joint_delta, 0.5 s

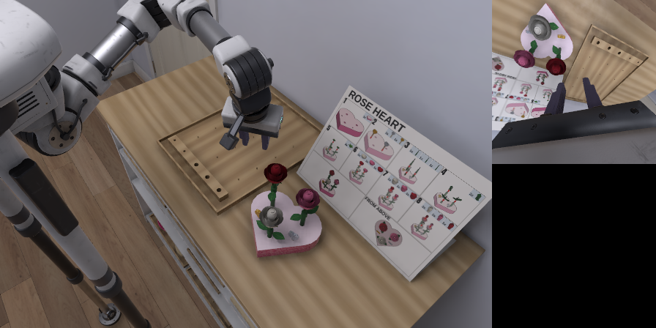R joints 2 111 78 115 77 102 45, 477 -359 290, 25 7 -97, -27 96 0, 34. Torso joints 688. Base. Camera 3 -637 858, 55 35 -76, 54 -84 0

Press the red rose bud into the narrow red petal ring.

R458520439562442519463526 B500500500
